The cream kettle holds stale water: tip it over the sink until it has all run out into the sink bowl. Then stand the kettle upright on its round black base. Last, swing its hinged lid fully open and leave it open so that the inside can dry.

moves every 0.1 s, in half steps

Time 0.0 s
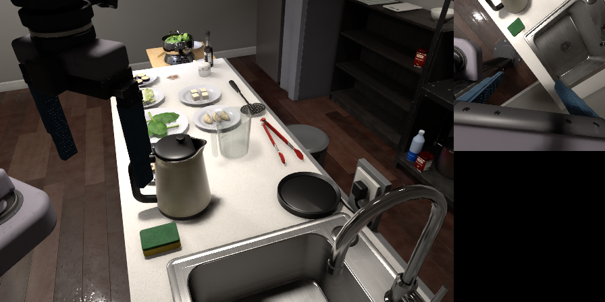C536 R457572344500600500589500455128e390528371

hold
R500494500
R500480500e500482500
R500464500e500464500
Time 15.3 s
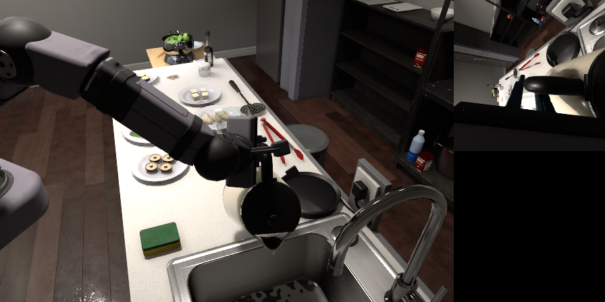C536 R517613413529554579498583444023e429539367

R506522563459466489500
R507524558460464486500
R508526555460462483500
R506528553463462481500
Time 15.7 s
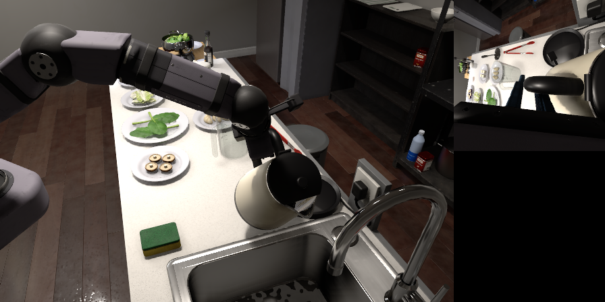C536 R518620426514574565524561425023e434544378

R508530552467460479500
R511532550468458478500
R513534549471458474500
R515534548471458471500
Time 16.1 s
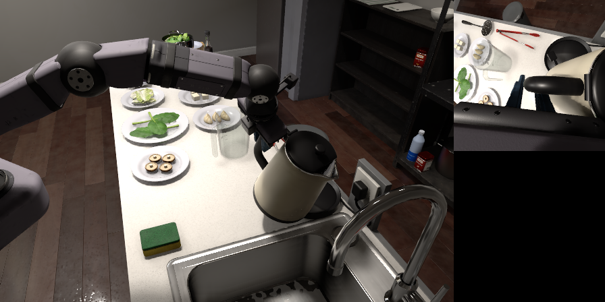C536 R520629438509586551556538427023e439554388

R516534547475458469500
R519534547476458468500
R521538546478462467500
R523540542482466469500
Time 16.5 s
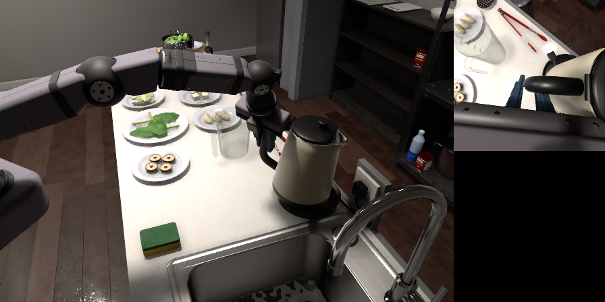C536 R524639448513591540582513444023e441564398

R521538532489476476500
R519534518493488483500
R514516507
R508498502497500492500
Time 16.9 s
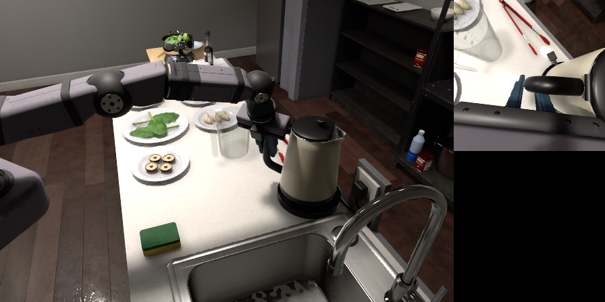C536 R526647452516591538587505451023e442572401

hold
R504490499496500493500
R506492498494500492500
hold
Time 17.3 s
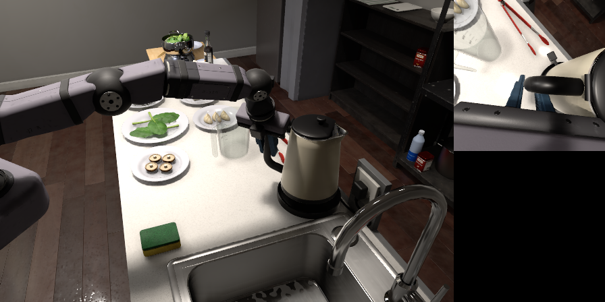C536 R526646452518591537587503451023e442571402

hold
hold
R503492498496500493500
hold
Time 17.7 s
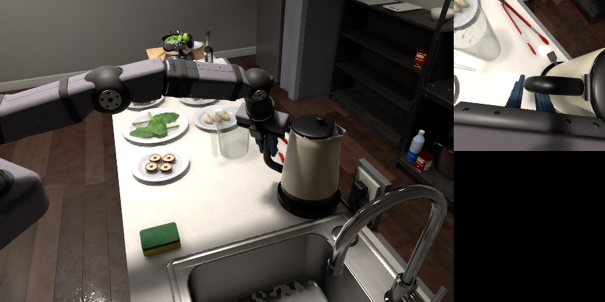C536 R526646452518592536587502451023e442571402

hold
R504494499
hold
hold
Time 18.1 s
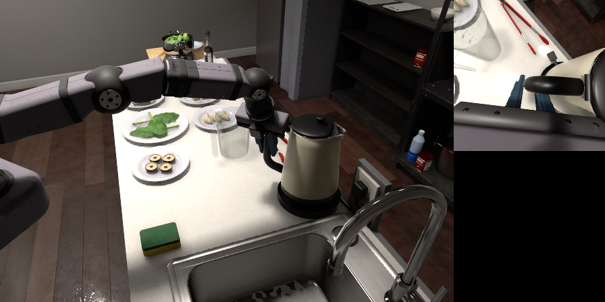C536 R526646452518592536587502451023e442571402

hold
hold
hold
hold
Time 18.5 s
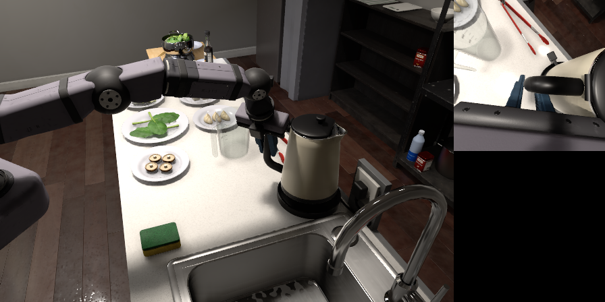C536 R526646452518592536587502451023e442571402

hold
hold
hold
R505506497500500493500
